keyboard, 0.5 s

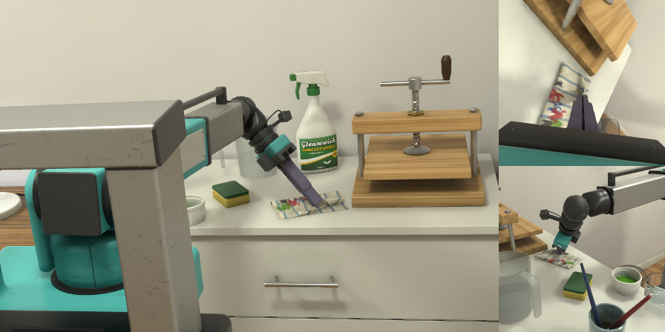R 89 719 1805, 58 77 -26, 28 -48 -83, 2. Camera 1565, -3 33 94, 100 9 0

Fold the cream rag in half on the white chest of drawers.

> d2 s5 k4 e2 x1
